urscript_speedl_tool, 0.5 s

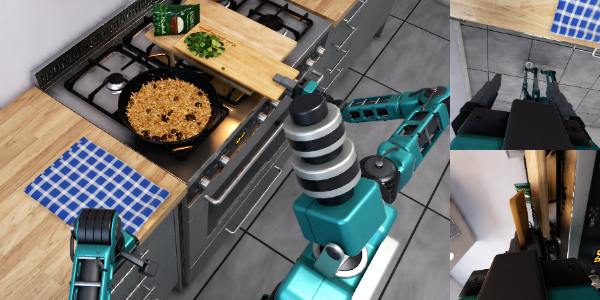R 216 1039 1022, -83 -2 56, -2 100 1, 13. L -167 908 345, 0 100 0, 57 0 82, 94. Camera 2038, 4 81 59, 100 -5 0

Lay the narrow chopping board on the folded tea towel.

speedl(in_tool([-0.035, -0.061, 0.004, 0.00, 0.00, 0.00]), a=5) # right
rq_move(247) # right
speedl(in_tool([0.000, 0.000, 0.000, 0.00, 0.00, 0.00]), a=5) # left
rq_move(0) # left
